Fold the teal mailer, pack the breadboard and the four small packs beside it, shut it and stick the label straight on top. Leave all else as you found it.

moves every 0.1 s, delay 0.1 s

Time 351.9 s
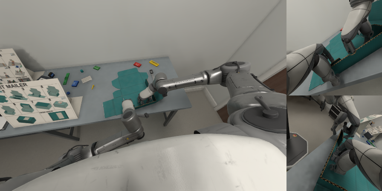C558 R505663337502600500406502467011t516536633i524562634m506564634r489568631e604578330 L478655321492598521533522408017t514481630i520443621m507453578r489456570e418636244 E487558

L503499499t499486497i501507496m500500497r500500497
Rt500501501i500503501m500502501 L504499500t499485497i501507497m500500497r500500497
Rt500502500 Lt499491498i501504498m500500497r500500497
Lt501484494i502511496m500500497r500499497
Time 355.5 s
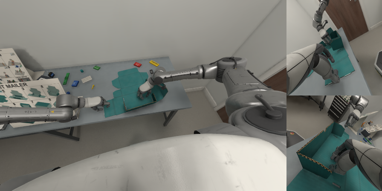C558 R504662351501600500406501467017t516534634i525566635m506567635r489568631e600576334 L431656322520597510410523463015t516472622i518428623m507453580r489456571e355550268 E487558

Ri500504501 L498501499e505496510
Ri500504501m501499500 Le502500504
hold
hold
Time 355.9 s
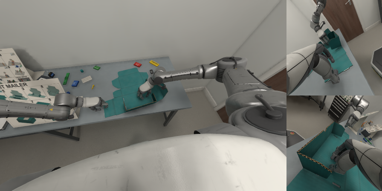C558 R504662351501600500406501467016t516535634i525567635m507567635r489568631e600575334 L429657321521598508408522467015t516472622i518428623m507453580r489456571e357546272 E487558

hold
Rm499500500
L501500501
Rt500498501 L501501502
hold
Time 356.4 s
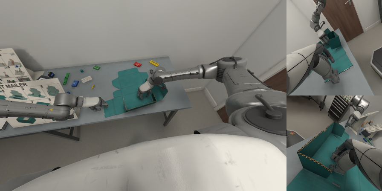C558 R504662351501600500406501467016t516535634i525567635m506567635r489568631e600575334 L429657321520598508408522467015t516472622i518428623m507453580r489456571e357546272 E487558

hold
hold
Rt499497501 L500513499
L500524499499500501500
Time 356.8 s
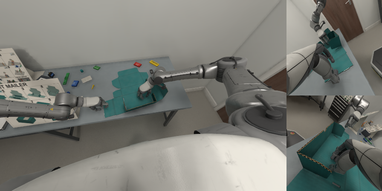C558 R504662351501600500406501467016t516535634i525567635m506567635r489568631e600575334 L429658322520598508408522467015t516472622i518428623m507453580r489456571e357546273 E487558

Ri500505502 L501522500
L503512501500500500500
L505505502
L507501502
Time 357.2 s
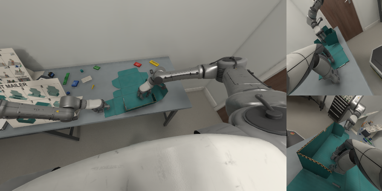C558 R504662350501600500406501467016t516534635i525566635m506567635r489568631e600575334 L429665322520598507408521467015t516472622i518428623m507453580r489456571e359553274 E487558

L509500503501500498500
Rt499497500 L509499503502500496500t500499501
L505497502503500492500
Ri501507501 L502496501504500489500
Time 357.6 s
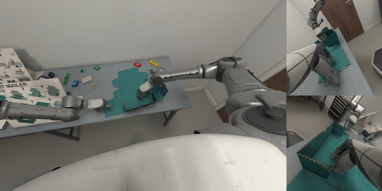C558 R504662351501600500406501467016t516534634i525565635m506567635r489568631e600576334 L432665323523597508409525467019t515476623i518428623m507453580r489456571e359555274 E487558

L501495502503500491500t501493499
Ri501508502 L502494502t502492499
Ri501508502 L504491502500501499500t502491498
L506489502500501501500t502490498
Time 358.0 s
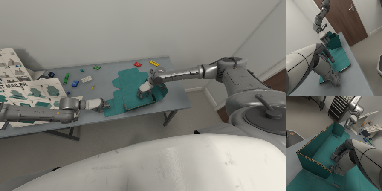C558 R504663351501600500406501467017t516533634i525566635m506567635r489568631e600576334 L432663323532594511412534468020t515476623i518428623m507453580r489456571e358556272 E487558

Rt500499501i501509502 L508487503499501503500t502489498
L510486504498500505500t502487498
L514484505498500507500t503487497
L517483506497501508500t503485497
